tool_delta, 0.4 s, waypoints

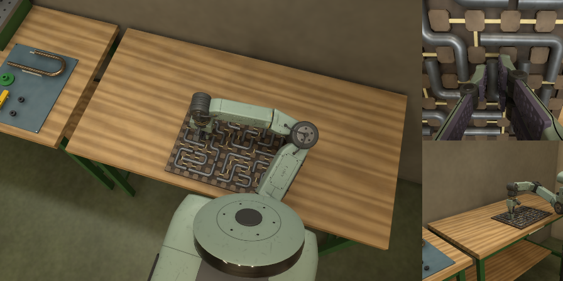R -69 1300 581, 0 100 0, -95 0 30, 13. Base. Camera 1332, -3 92 39, 100 3 0

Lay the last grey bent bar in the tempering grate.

R500500501500500500487 B500500500
